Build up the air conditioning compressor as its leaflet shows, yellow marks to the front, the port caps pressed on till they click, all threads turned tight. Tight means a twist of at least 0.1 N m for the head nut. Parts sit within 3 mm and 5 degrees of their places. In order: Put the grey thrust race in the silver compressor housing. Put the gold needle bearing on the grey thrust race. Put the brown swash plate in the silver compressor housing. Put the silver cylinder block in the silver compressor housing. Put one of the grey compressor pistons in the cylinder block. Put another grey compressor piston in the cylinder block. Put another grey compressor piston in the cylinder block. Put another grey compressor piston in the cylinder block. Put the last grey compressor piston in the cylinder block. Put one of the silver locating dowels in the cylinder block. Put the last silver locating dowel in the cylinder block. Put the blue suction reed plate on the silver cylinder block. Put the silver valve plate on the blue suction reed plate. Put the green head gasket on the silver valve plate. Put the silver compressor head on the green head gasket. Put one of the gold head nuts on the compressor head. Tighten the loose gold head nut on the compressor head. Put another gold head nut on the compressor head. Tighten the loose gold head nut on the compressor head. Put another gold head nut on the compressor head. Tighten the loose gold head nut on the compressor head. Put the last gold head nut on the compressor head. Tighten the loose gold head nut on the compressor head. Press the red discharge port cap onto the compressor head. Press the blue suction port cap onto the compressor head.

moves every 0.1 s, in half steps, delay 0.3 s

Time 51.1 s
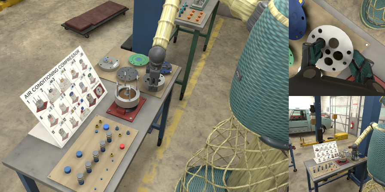C542 R532732532502597524492524403084e565602606

hold
R501496498e510502508
R501484498e518500512
R501458498498508501500
R499430498502520499500
R498422494502536499500
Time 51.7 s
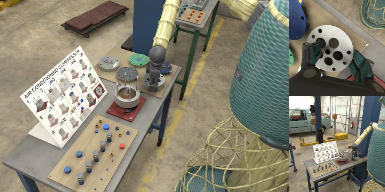C542 R532732532502597522492523403084e567603608

R497420490502548499500
R496428493504556499500
R494438493504562499500e514486507
R494444493502564499500e516490506
